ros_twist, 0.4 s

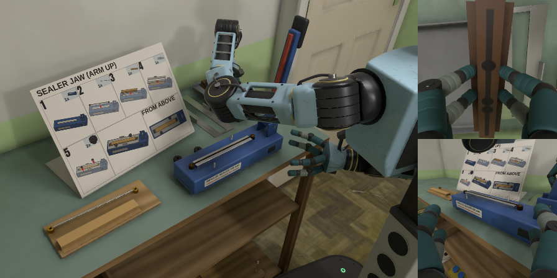R 206 196 92, 56 83 -2, 83 -56 1, 112, tips 19 -66 131, 19 66 131, -19 66 131, -19 -66 131. L 566 245 84, 0 0 -100, -18 98 0, 25, tips 18 20 130, 19 -21 131, -19 -22 131, -19 22 131. Base. Camera -430 750 757, 71 -33 -62, -39 -92 4

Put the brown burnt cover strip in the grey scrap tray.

right_twist: {linear: {x: 0.000, y: 0.000, z: 0.000}, angular: {x: 0.00, y: 0.00, z: 0.00}}
right_gripper: {position: 0.112}
right_thumb: {thumb_x: 0.000, thumb_y: 0.000, thumb_z: 0.000}
right_index: {index_x: 0.000, index_y: 0.000, index_z: 0.000}
right_middle: {middle_x: 0.000, middle_y: 0.000, middle_z: 0.000}
right_ring: {ring_x: 0.000, ring_y: 0.000, ring_z: 0.000}
left_twist: {linear: {x: 0.039, y: -0.076, z: -0.011}, angular: {x: 0.00, y: 0.00, z: 0.00}}
left_gripper: {position: 0.010}
left_thumb: {thumb_x: 0.000, thumb_y: 0.000, thumb_z: 0.000}
left_index: {index_x: 0.000, index_y: 0.000, index_z: 0.000}
left_middle: {middle_x: 0.000, middle_y: 0.000, middle_z: 0.000}
left_ring: {ring_x: 0.000, ring_y: 0.000, ring_z: 0.000}
cmd_vel: {linear: {x: 0.000, y: 0.000}, angular: {z: 0.000}}
